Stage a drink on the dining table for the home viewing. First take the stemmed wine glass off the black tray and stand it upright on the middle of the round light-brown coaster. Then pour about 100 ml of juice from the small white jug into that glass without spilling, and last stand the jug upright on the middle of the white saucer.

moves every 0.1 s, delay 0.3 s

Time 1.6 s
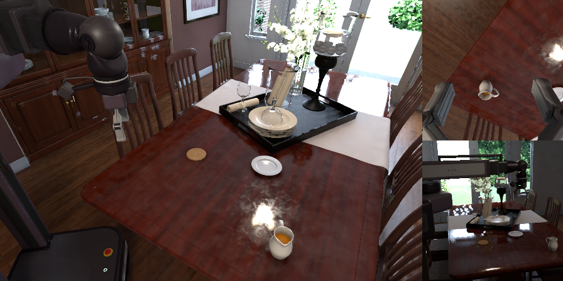C536 R451580370500600500482500598070e429531380

hold
R503500507499496499500
R509500519498491498497
R515500533497484497500
R521499546495478496497
R525499554494474495500
R528499558494472495500
R529498560494472495500
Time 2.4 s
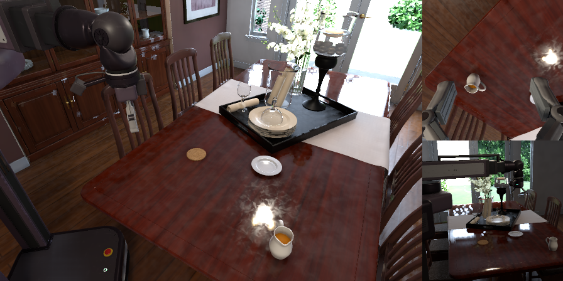C536 R455580380504600496465505594066e430531387

R529498561495472495496
R529498561495472494500
R529497560495473494497
R528497561495474494500
R528497561494475494500
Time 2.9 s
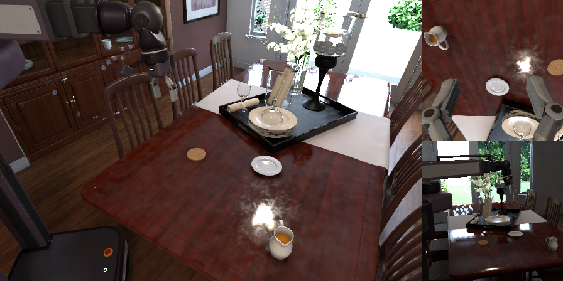C536 R470579412516598490425519563060e437531416

R528496561494476494500
R528496561495476495496
R527496562495476494500
R527496562495477494497
R526495562495478494500
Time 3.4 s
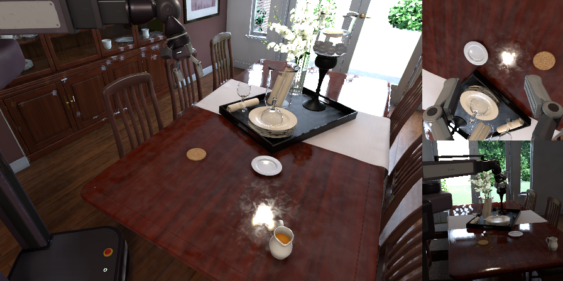C536 R485577445531594490408533520057e444531443

R526494562495479494500
R525494562495479494500
R525495562494479494496
R525495562494480493500
R524494563495481493500
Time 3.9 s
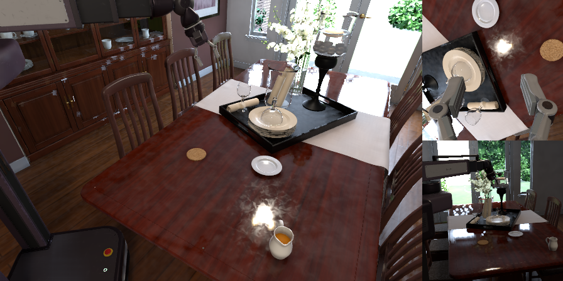C536 R498575479544590496412542478052e453531470

R523494562495481493500
R523493562494482493496
R523493563494482493500
R522493564494482492500
R521493563494483492500
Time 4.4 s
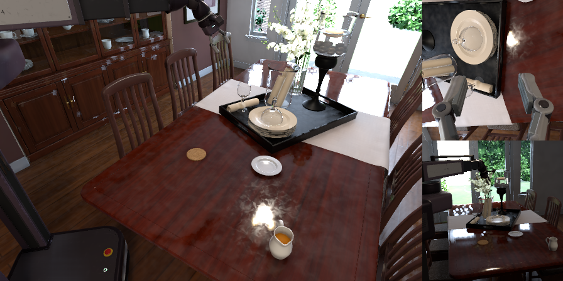C536 R510572512555584504432547444047e461531496

R520493563494484492497
R520493563494484492500
R520493563494484492500
R520492563494484492500
R519492563494485491496
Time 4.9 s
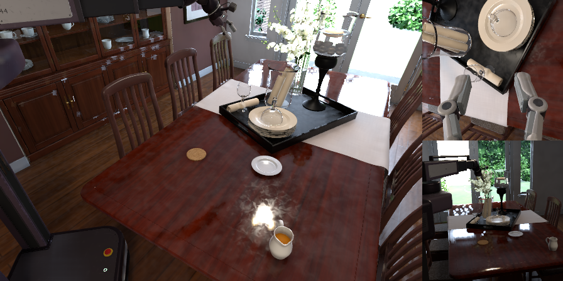C536 R521568547563576513461547421041e470531524

R518492564494485491500
R518492563494485491500
R518492564494486491500
R517491563494486491496
R516491563494487491500
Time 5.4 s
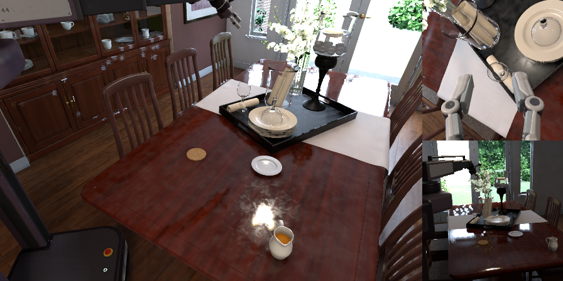C536 R531564582569568524493540408037e478531552

R515491559494488491500
R513492553495489492500
R511493544495491493500
R509495534496493494500
R506496525498495496503
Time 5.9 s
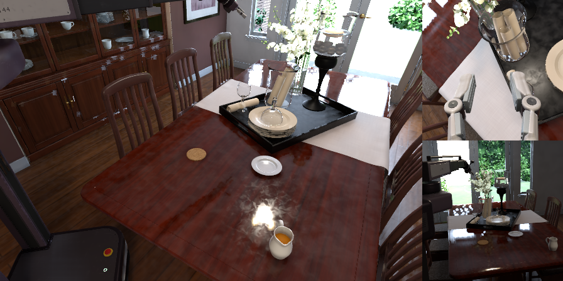C536 R540560616573559534521527406033e486531580

R503497514499497498503
R501498505500498499497
hold
R500499499500500500500
hold
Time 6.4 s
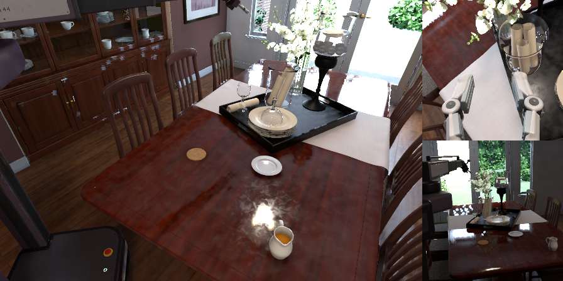C536 R543558630574555538532520408036e490531594

R500500500
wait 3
R500502500
R500505500e500505500
R500509500e500509500
R500513500e500513500
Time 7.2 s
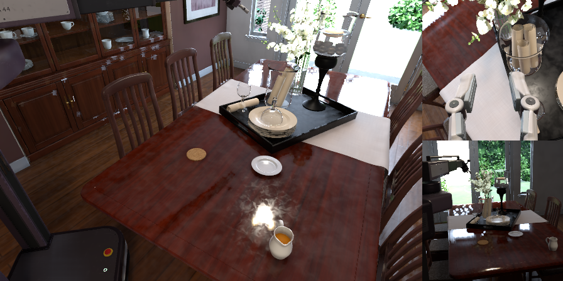C536 R543558630574555538533520408031e490531594

R500516500e500517500
R500519500e500519500
R500522500e501521500
R500526500e501522501
R500529500e502522501
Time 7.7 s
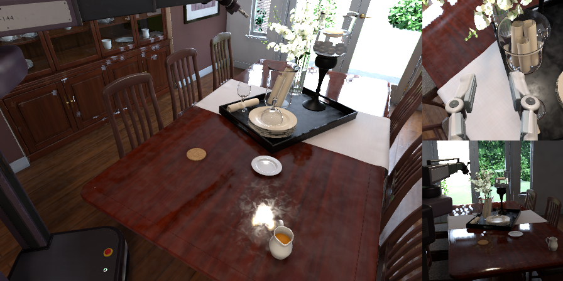C536 R543564630574555538533520408031e490536594

R501527500e502522501
R501526500e501522500
R500526499e500522500
R500525499e500522500
R500525500e500522500
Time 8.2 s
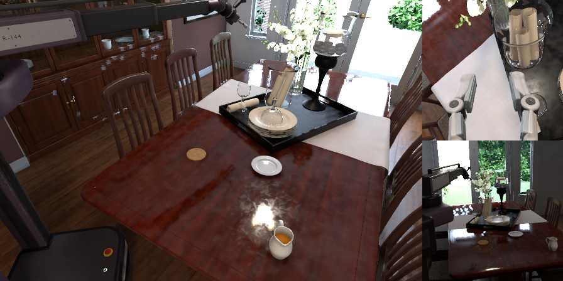C536 R544578630573557538532520408031e491549594

R500525500e500522500
R500526500e500522501
R500525500e500522500
R500525500e500522500
R500525500e500522500
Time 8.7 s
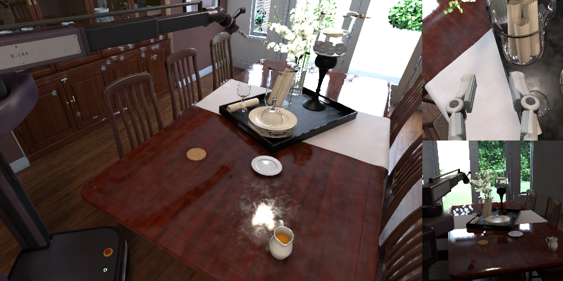C536 R543590630573557538532520408031e491561594

R500526500e500522500
R500526500e500522500
R500526500e500522500
R500526500e500522500
R500526500e500522500
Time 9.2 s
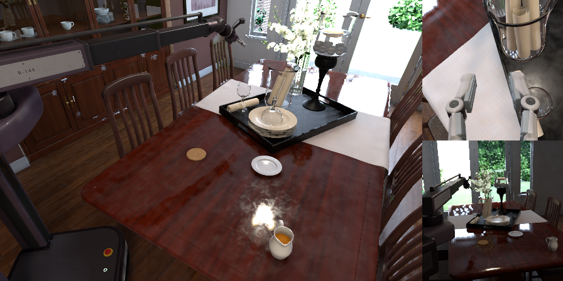C536 R544603630573557538532520408031e491574594

R500526500e500522500
R500526500e500522500
R500525500e500522500
R500525500e499522500
R500525500e500522500
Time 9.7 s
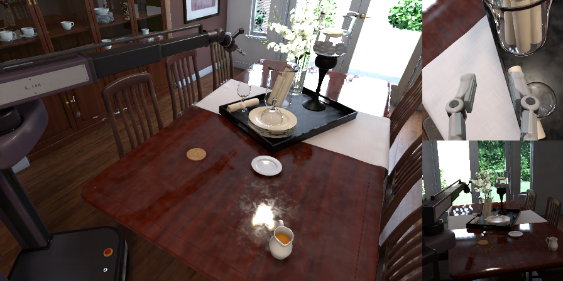C536 R544615630573557538532520408031e491586594

R500526500e500522500
R500526500e500522500
R500525499e500522500
R500525499e500522500
R500526500e500522500
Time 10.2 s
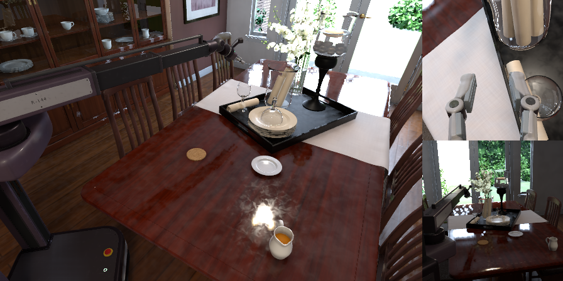C536 R544628630573557538532520408031e491599594

R500525500e500522501
R500524500e499522500
R500522500e499522500
R500519500e498522499
R500515500e499517500
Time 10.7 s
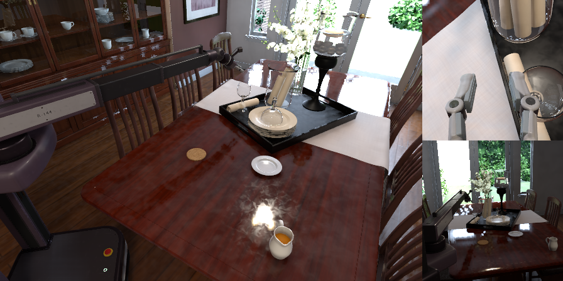C536 R544640630573557538532520408031e491611594

R500510500e499510500
R500505500e500505500
hold
hold
hold
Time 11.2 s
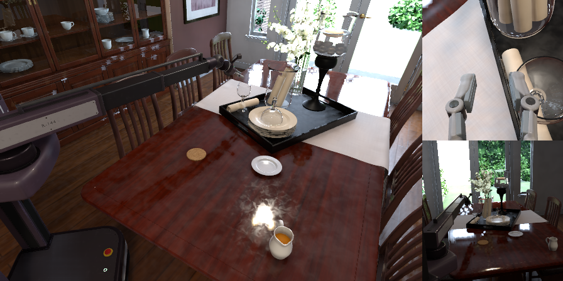C536 R544648630574555538533520408031e490621594

R501505498500499503500
R503510496499498507500
R506515493498497511500
R507517492497497515500
R505517495498496515500
R503515499498496514500
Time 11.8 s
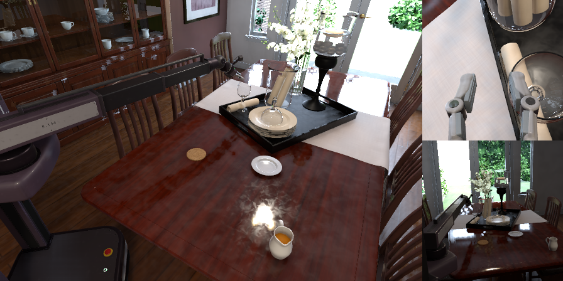C536 R544651629569560539533522408031e492622593

R502512501498497512500
R502509501498498510500
R501507500499498508500
R501505500499499505500
hold
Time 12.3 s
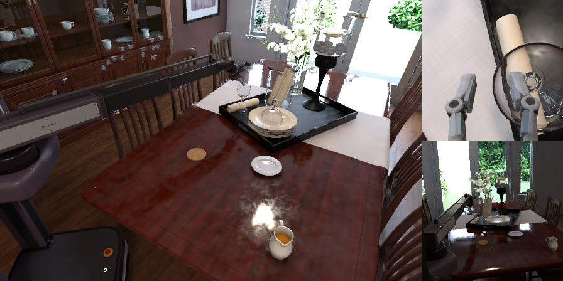C536 R547659627550577540533526409031e504622591

R500501500500500501500
R500500500500499500468
hold
R500500500500500500500
hold
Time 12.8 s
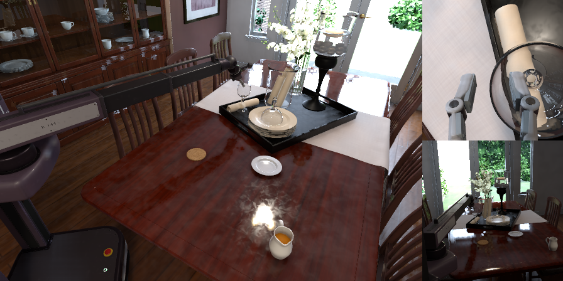C536 R547661627544581540532527409031e507621592

hold
hold
hold
hold
R502500496499500499500
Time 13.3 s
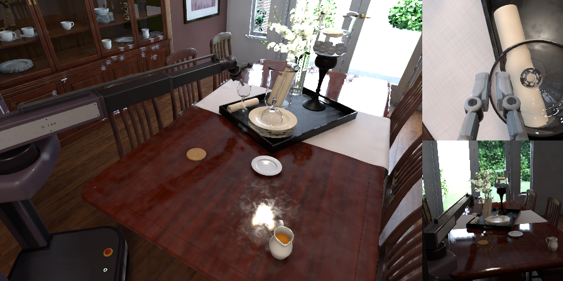C536 R547661627544581540533527409005e508621592

R505500492497501498500
R508500487496501497500
R509500485496500496500
R508499487
R505499491
R502499496499501500500
